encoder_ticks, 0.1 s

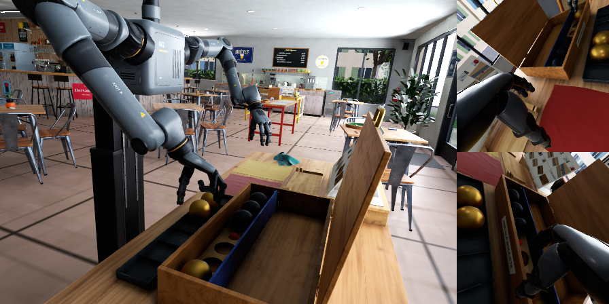R joints 34 102 -86 113 -63 3 128, 395 -341 169, 4 -13 -99, 79 61 -5, 86, tips 17 -5 124, 28 98 125, 6 98 125, -13 40 67. L joints 63 95 -105 132 37 -15 38, 441 230 223, 0 0 -100, -71 71 0, 89, tips 17 6 124, 28 -100 125, 6 -100 125, -13 -40 66. Torso joints 813. Base. Camera 658 -1014 495, -26 93 -26, 96 29 6
2440,3209,1067,3338,1336,2080,3504,86,17,-5,124,28,98,125,6,98,125,-13,40,67,2760,3133,856,3549,2465,1877,2476,89,17,6,124,28,-100,125,6,-100,125,-13,-40,66,813,0,0,2048

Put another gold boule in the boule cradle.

2624,3202,886,3346,1189,2062,3686,86,17,-5,124,28,98,125,6,98,125,-13,40,66,2741,3124,865,3538,2443,1883,2492,89,17,6,124,28,-99,125,6,-100,125,-13,-40,66,820,0,0,2048
